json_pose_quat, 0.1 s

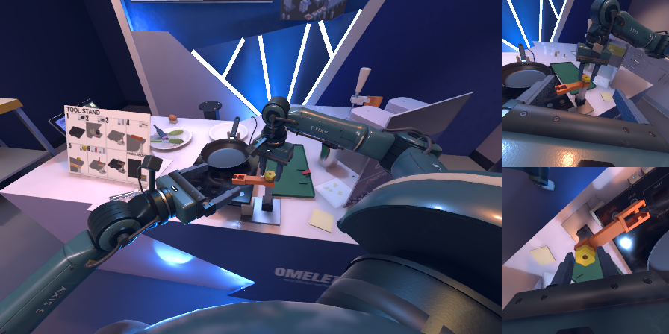R 428 -343 176, 0 1 -100, 91 41 0, 43. L 406 -160 269, 21 -96 -19, -98 -21 -1, 110. Base. Head -34 40. Camera 100 -48 573, 64 -43 -64, -56 -83 0
{"right": {"position": [0.428, -0.343, 0.176], "rotation": [0.002, -0.544, -0.839, -0.002], "gripper": 0.043}, "left": {"position": [0.406, -0.160, 0.269], "rotation": [0.397, 0.600, -0.485, 0.496], "gripper": 0.110}, "base": [0.000, 0.000, 0.000], "head": [-0.592, 0.697]}

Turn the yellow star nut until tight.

{"right": {"rotation": [0.002, -0.301, -0.954, -0.001]}}
